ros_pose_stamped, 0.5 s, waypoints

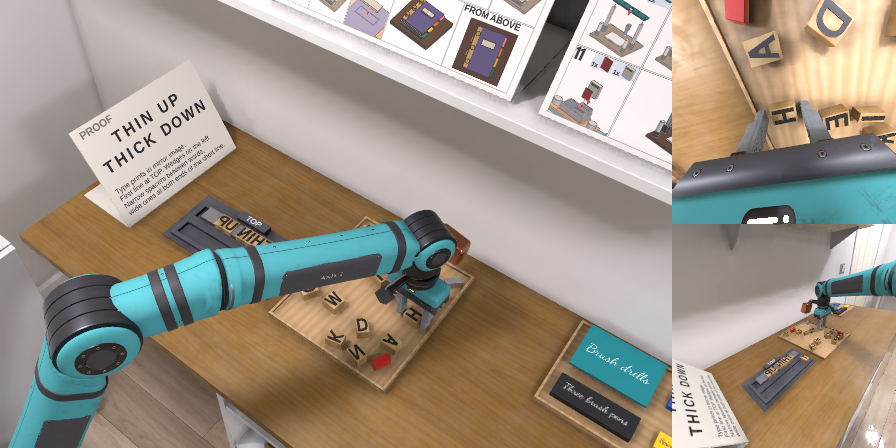R 735 -459 31, 0 0 -100, 16 99 0, 46. Base. Camera 13 -717 1137, 57 34 -75, 52 -85 1
pose: {position: {x: 0.7350, y: -0.4593, z: 0.0312}, orientation: {x: -0.079, y: -0.997, z: -0.001, w: 0.001}}
gripper: {position: 0.0463}
base: {forward: 0.0000, left: 0.0000, turn_left: 0.000}

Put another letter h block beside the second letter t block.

pose: {position: {x: 0.7357, y: -0.4594, z: 0.0298}, orientation: {x: -0.078, y: -0.997, z: -0.001, w: 0.001}}
gripper: {position: 0.0413}
